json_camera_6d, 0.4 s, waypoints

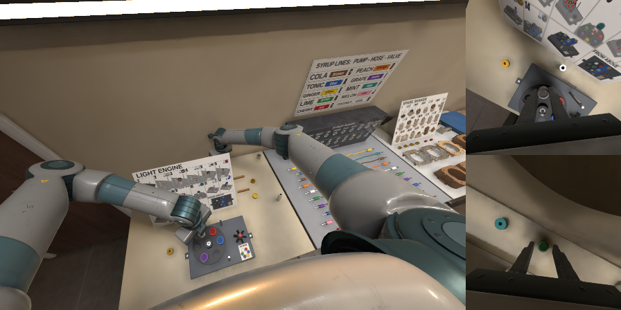R -77 56 979, -7 56 82, 81 -45 38, 48. L -132 325 642, 0 65 76, 56 -63 53, 28. Base. Camera 810, 0 -64 -76
{"right": {"position": [-0.077, 0.056, 0.979], "rotation": [-0.582, -0.693, 0.425, 0.810, -0.449, 0.378], "gripper": 0.048}, "left": {"position": [-0.132, 0.325, 0.642], "rotation": [-0.828, -0.427, 0.364, 0.561, -0.634, 0.533], "gripper": 0.028}, "base": [0.000, 0.000, 0.000]}

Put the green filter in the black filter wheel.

{"right": {"position": [-0.078, 0.059, 0.982], "rotation": [-0.583, -0.693, 0.424, 0.810, -0.450, 0.378], "gripper": 0.048}, "left": {"position": [-0.132, 0.328, 0.646], "rotation": [-0.828, -0.427, 0.364, 0.561, -0.634, 0.533], "gripper": 0.020}, "base": [0.000, 0.000, 0.000]}
